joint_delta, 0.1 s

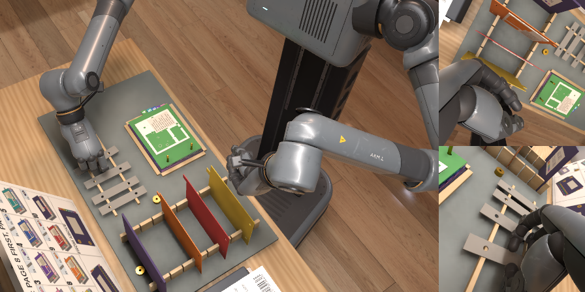R joints 20 52 -33 93 82 -57 -49, 544 -247 15, 0 0 -100, 39 92 0, 7, tips 17 29 107, 25 60 109, 6 44 70, -13 41 63. L joints 30 57 -23 125 99 -91 111, 432 85 257, -50 -79 -36, -34 -20 92, 5, tips 17 -36 124, 24 -58 124, 6 -58 124, -14 -58 121. Torso joints 732. Camera 903 357 1091, -47 -31 -83, -63 77 6

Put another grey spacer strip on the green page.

R499501501500501500498493t500503499i500496499m500500500r500500500 L500500500500500500500500t501499500i500501500m500500500r500500500
